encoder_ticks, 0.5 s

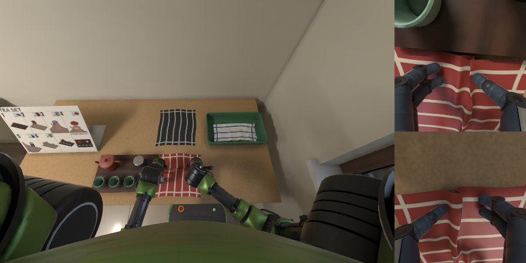R joints -54 -14 105 -33 -67 -121, 315 13 777, -1 0 -100, -100 -3 1, 49, tips 0 -30 144, 12 36 146, -12 37 146. L joints -8 -33 117 -9 -45 -166, 308 199 776, -1 0 -100, 100 3 -1, 48, tips 0 28 144, 12 -40 146, -12 -34 146. Torso joints 667. Base. Camera 95 1 1655, 49 1 -87, 2 -100 0
1433,1884,3240,1676,1281,671,49,0,-30,144,12,36,146,-12,37,146,1952,1669,3380,1946,1532,163,48,0,28,144,12,-40,146,-12,-34,146,667,0,0,2048

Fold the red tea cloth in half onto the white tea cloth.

1437,1886,3236,1682,1281,665,42,0,-33,145,12,33,146,-12,33,146,1952,1671,3375,1947,1533,163,42,0,33,144,12,-33,146,-12,-33,146,667,0,0,2048
